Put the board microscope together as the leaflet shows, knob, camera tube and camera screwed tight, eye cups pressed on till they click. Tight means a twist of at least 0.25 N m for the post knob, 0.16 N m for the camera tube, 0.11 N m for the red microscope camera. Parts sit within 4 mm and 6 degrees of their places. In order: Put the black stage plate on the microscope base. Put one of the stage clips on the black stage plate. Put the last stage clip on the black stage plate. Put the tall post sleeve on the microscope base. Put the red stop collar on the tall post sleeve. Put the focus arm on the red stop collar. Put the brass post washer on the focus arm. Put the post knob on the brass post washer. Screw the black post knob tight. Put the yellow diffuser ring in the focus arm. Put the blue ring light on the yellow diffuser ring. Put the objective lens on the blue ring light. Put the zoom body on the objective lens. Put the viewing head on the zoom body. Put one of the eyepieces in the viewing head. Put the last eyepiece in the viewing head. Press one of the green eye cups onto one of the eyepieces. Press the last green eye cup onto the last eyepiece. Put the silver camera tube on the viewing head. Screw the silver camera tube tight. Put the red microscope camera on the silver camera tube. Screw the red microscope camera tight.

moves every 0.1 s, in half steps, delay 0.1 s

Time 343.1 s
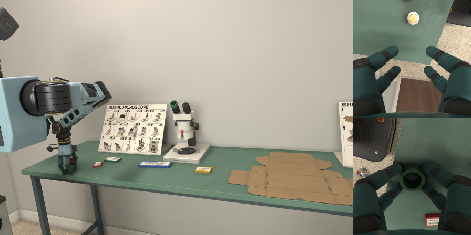C512 R354618541501600500498500600030t518477631i519523631m481523631r481477631e413525510 L317577571500600500483500401039t518528631i519472631m481472631r481528631e249519537

Rt500505500i500496500m500495500r500505500
Rt500505500i500496500m500495500r500505500
Rt500501500i500496500m500499500r500505500
Rt500501500i500500501m500499500r500501500
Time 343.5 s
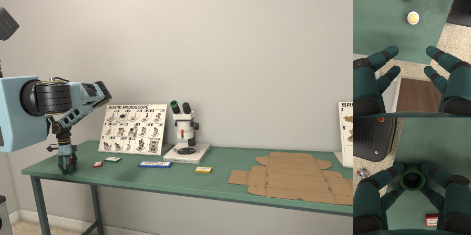C512 R354618541500600500498500600022t518482631i519520631m481519631r481482631e413525510 L317577571500600500483500401039t518528631i519472631m481472631r481528631e249519537

Rt500509497i500488496m500487495r500512496
Rt500517493i500477490m500475489r500523489
Rt500522490i500469484m500468483r500531483
Rt500518491
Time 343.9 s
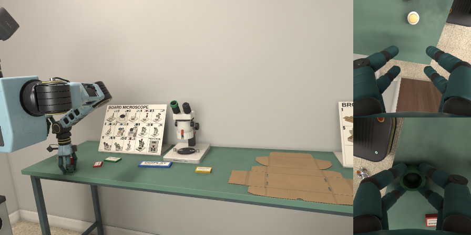C512 R354619541500600500498500600014t519487630i519517630m481514630r481484630e413525510 L317577571500600500483500401039t518528631i519472631m481472631r481528631e249519537

R501496497t500515493m500475487
R501486497t499514493i500472485r500529484
R501474497
R501460497
